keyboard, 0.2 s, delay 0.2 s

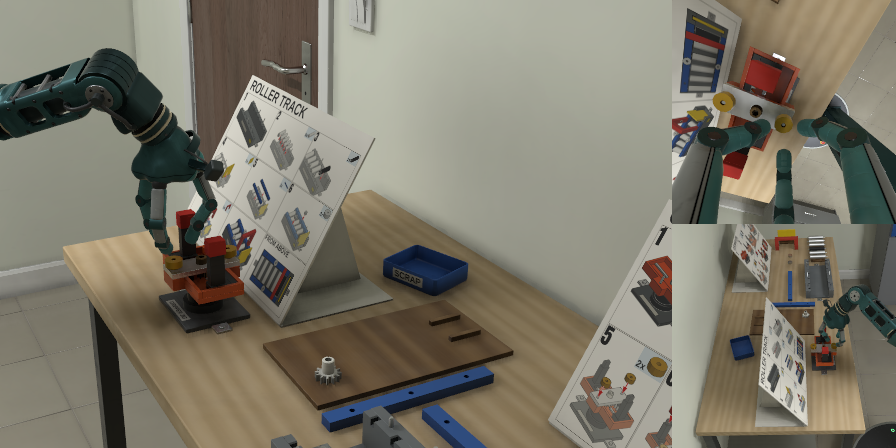R -227 519 1201, 0 100 0, -93 0 -37, 36, tips 0 -26 153, 22 13 152, -23 13 153. Base. Camera 646, 0 38 92, 100 -1 0

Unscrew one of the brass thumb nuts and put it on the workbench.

> f4 e7
